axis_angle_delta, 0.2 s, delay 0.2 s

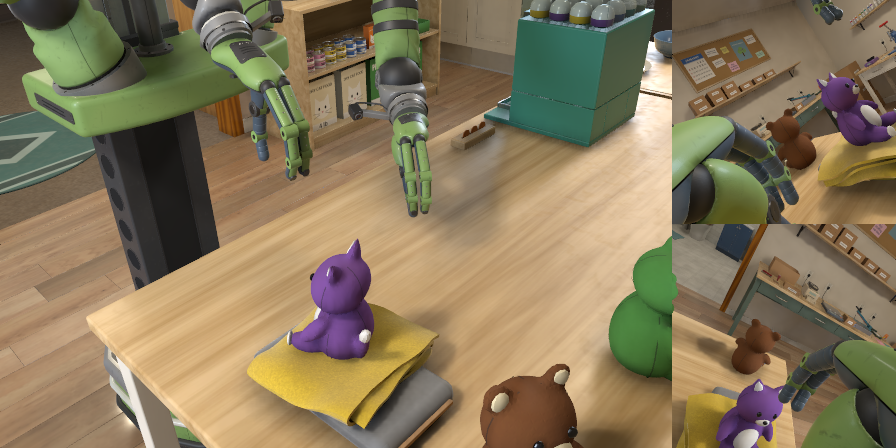R 704 -229 265, 20 -5 -98, 95 -25 20, 98, tips 15 -16 143, 23 98 144, 6 97 144. L 750 -14 116, 43 -34 -84, -66 52 -55, 39, tips 15 -14 146, 23 -68 144, 6 -68 144. Camera 1297 -665 613, -64 56 -53, 69 72 -6

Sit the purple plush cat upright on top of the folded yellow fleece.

right position: -0.6 0.1 0.0; rotation: 0.05 1.00 -0.06 0.4; gripper: 9.8; thumb: 0.0 0.0 0.0; index: 0.1 0.1 0.0; middle: 0.0 0.0 0.0
left position: 0.0 0.0 0.0; gripper: 3.8; thumb: 0.0 0.0 0.0; index: 0.0 0.0 0.0; middle: 0.0 -0.1 0.0
